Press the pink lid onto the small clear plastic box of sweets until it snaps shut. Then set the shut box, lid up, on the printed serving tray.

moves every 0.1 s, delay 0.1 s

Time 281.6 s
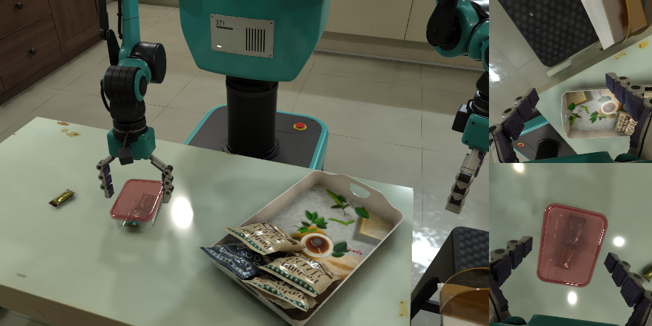C537 R443659431499599486401501515115e451516485 L596627399500600500442500418110e573496468

hold
hold
hold
R500488501
R500476501
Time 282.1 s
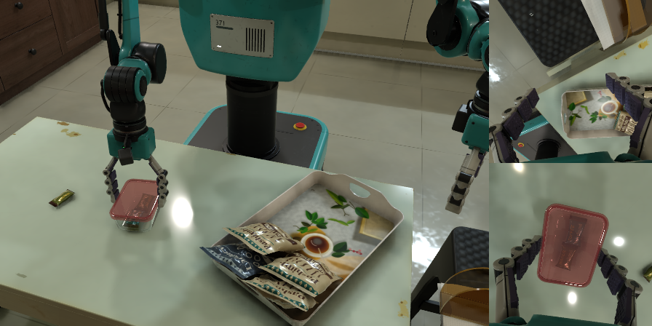C537 R443659431499599486401501515091e451516485 L596627399500600500442500418110e573496468

R502461501
R506451501
R519448500
R533450499500501500500
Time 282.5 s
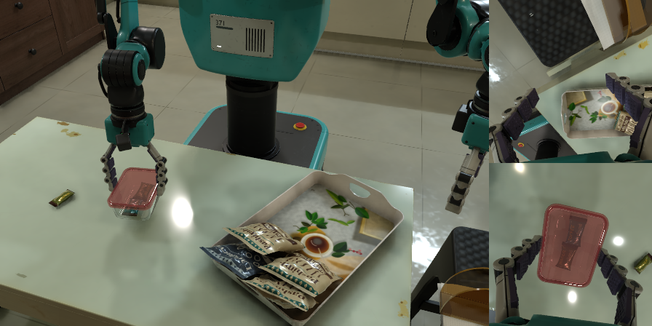C537 R443651431499599486401501515091e452506488 L596627399500600500442500418110e573496468

R548463498499502500500
R557476498499503500500
R562488498499503500500
R564494498500503500500
